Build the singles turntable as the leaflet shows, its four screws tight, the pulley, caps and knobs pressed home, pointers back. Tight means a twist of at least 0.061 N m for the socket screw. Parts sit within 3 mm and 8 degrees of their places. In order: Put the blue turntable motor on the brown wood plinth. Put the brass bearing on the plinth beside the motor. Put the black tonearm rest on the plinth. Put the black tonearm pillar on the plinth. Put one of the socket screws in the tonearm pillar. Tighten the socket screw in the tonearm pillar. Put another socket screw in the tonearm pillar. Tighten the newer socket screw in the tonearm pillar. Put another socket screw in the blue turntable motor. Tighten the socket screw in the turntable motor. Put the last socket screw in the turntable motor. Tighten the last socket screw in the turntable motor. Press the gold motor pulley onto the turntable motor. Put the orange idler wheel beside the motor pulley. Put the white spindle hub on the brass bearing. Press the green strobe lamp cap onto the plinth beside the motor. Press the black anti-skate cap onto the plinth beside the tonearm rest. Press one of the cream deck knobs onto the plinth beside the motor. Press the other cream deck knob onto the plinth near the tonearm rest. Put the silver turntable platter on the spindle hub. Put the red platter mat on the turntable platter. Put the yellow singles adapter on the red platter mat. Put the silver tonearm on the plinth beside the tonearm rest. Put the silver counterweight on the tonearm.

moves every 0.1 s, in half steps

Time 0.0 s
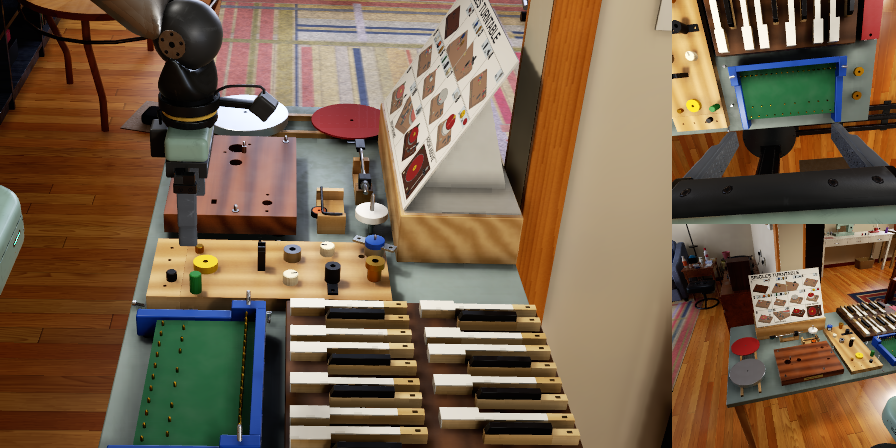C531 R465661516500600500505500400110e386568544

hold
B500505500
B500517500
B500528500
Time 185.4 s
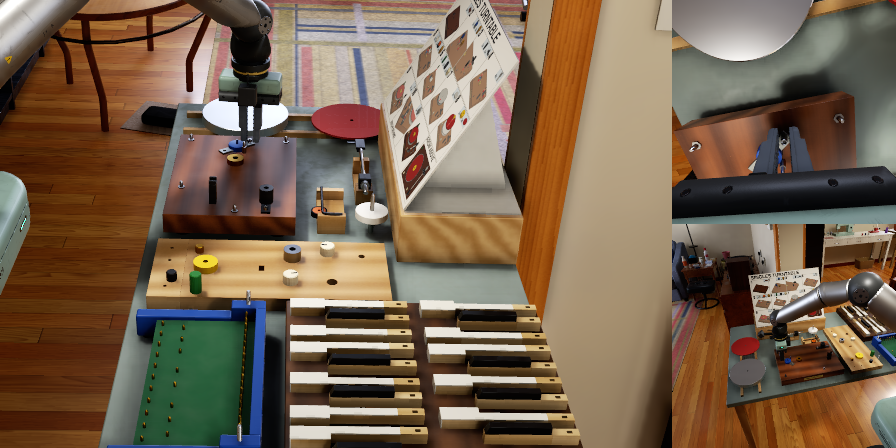C531 R470716681500600500600500499012e418612622

R499500501500478500500
hold
hold
R503500497500550500488
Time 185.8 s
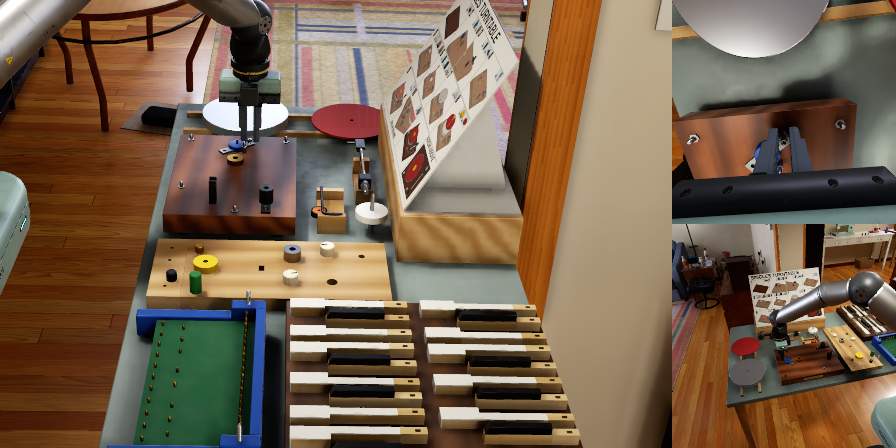C531 R470716681500600500600500498012e419612622

R506500497500598500500
R506500497500614500500
R507500496500616500500
R506500494500618500500
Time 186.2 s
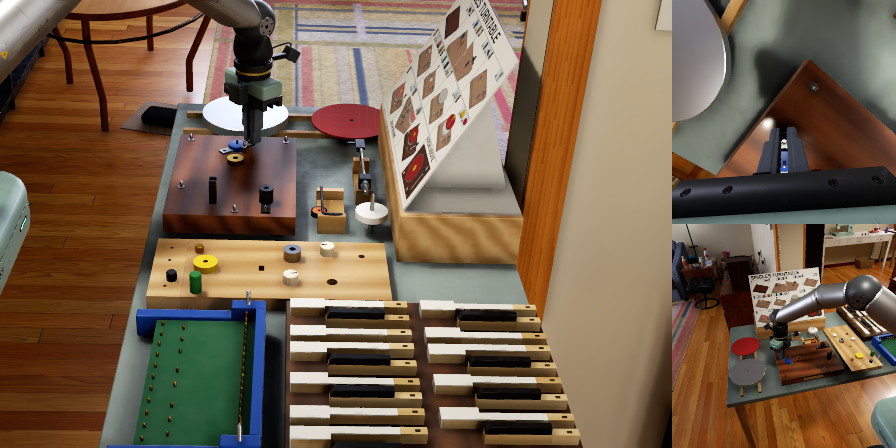C531 R471716681499600500563500422007e415612626

R504500493500618500500
R503500491500616500500e472504523
R503500491500608500500
R503500494499568499500
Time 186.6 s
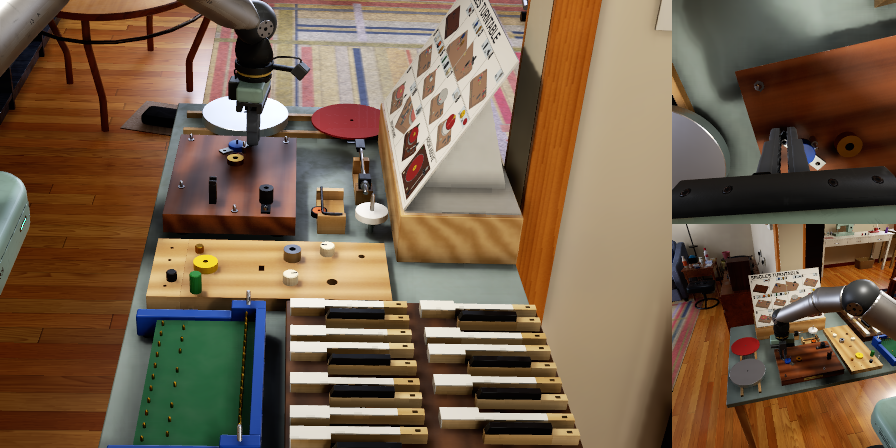C531 R471716679499600501486500401007e409613630

hold
R501500499
R501500499500500500500
hold
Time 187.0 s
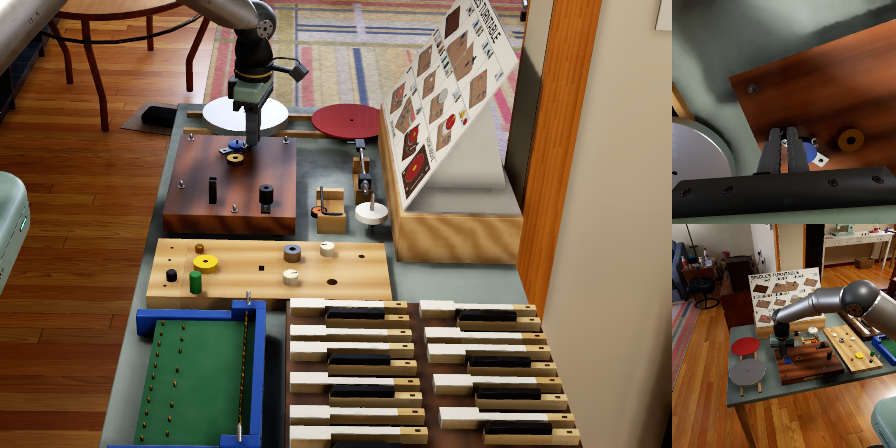C531 R471716679499600500481500402007e409613631

R501500499500490500514
R501500501500448500506
R501500504500406500500
R497500509500386500500
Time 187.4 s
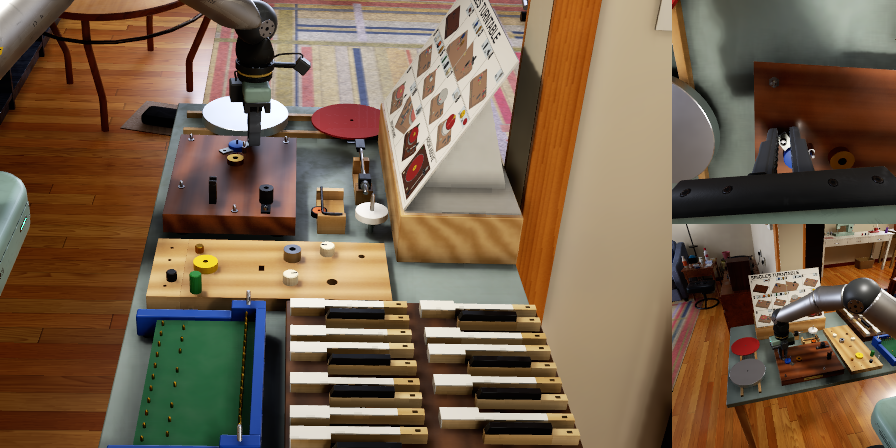C531 R471716680499600500529500404013e411613629

R496500510500384500500
R496500507500384500500
R494500506500382500500
R493500504500384500500
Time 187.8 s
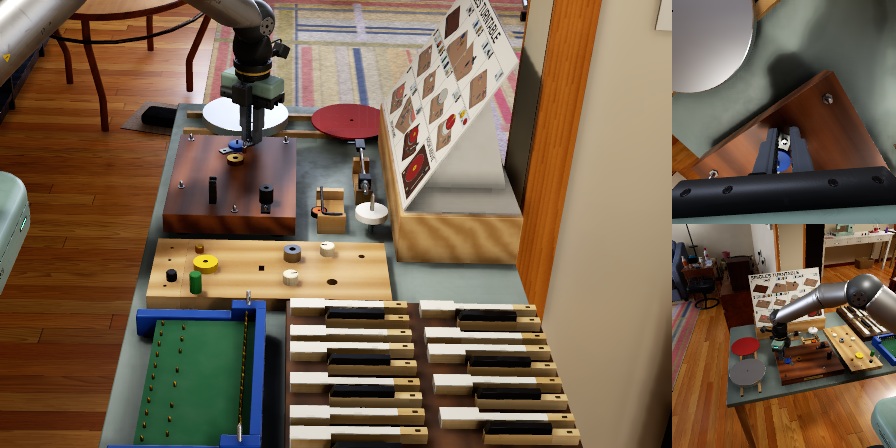C531 R470716681500600499593500463013e417612624

R493500501500392500500e513494484
R496500499500432500500
hold
R500500500500498500500
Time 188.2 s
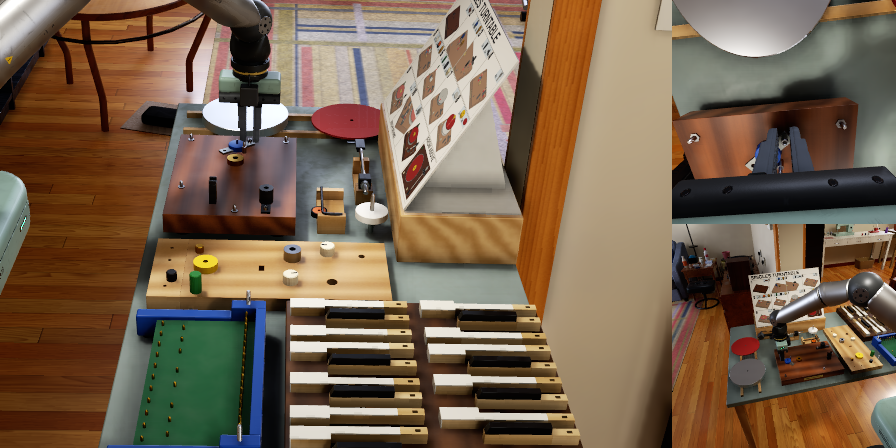C531 R469716681500600499600500503013e419612622

R500500500
R500500500500508500487
R504500499500550500500
R506500497500594500500
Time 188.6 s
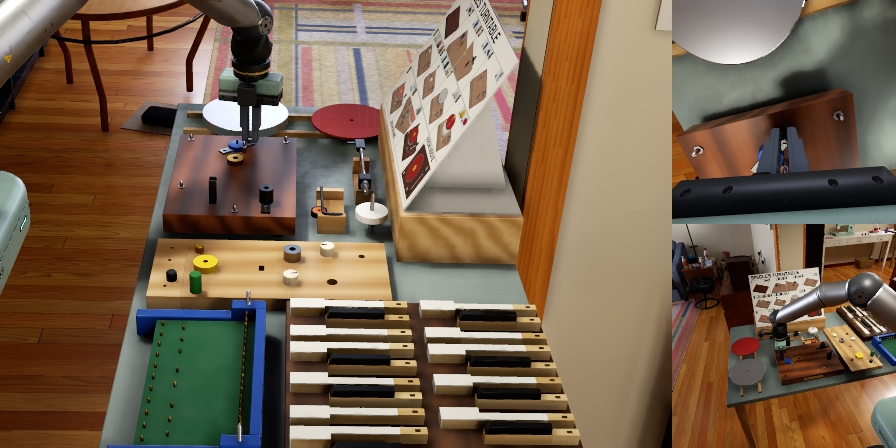C531 R470716681500600499597500477007e418612623

R506500497500614500500
R506500494500616500500
R504500493500616500500
R504500493500616500500
